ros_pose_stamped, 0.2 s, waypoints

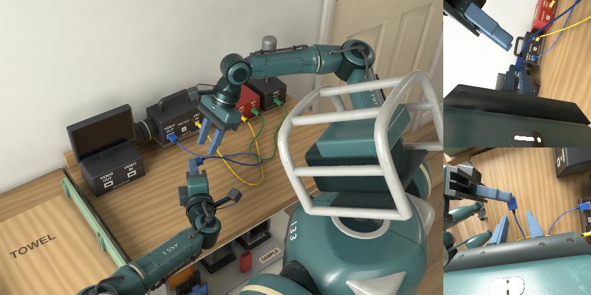R 473 -124 174, 13 40 -91, 95 -32 0, 37. L 475 -68 140, 73 -69 0, 0 0 -100, 11. Base. Camera -124 591 988, 46 -59 -66, -80 -60 -1
right_pose: {position: {x: 0.4731, y: -0.1236, z: 0.1736}, orientation: {x: -0.794, y: -0.569, z: -0.174, w: 0.127}}
right_gripper: {position: 0.0372}
left_pose: {position: {x: 0.4752, y: -0.0678, z: 0.1398}, orientation: {x: -0.281, y: 0.650, z: -0.648, w: 0.280}}
left_gripper: {position: 0.0107}
base: {forward: 0.0000, left: 0.0000, turn_left: 0.000}

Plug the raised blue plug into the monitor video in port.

right_pose: {position: {x: 0.4698, y: -0.1072, z: 0.1716}, orientation: {x: -0.792, y: -0.572, z: -0.174, w: 0.126}}
left_pose: {position: {x: 0.4751, y: -0.0676, z: 0.1400}, orientation: {x: -0.281, y: 0.650, z: -0.648, w: 0.279}}
left_gripper: {position: 0.0001}
base: {forward: 0.0002, left: 0.0000, turn_left: 0.000}
